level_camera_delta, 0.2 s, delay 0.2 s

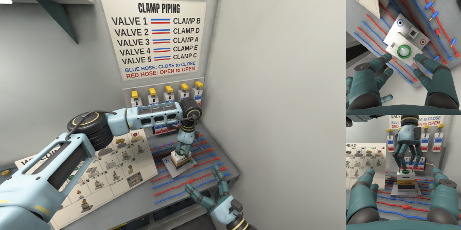R 112 467 204, -51 -7 86, 86 0 51, 112, tips 19 -66 131, 19 66 131, -19 66 131, -19 -66 131. L 56 466 338, -2 100 -1, 39 1 92, 46, tips 19 31 131, 19 -31 131, -19 -31 131, -19 31 131. Base. Camera 1478, 0 62 78, 100 0 0

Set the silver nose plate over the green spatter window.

R500500500500500500500t500500500i500500500m500500500r500500500 L461455469500474500509t500505500i500496500m500496500r500504500 B500500500
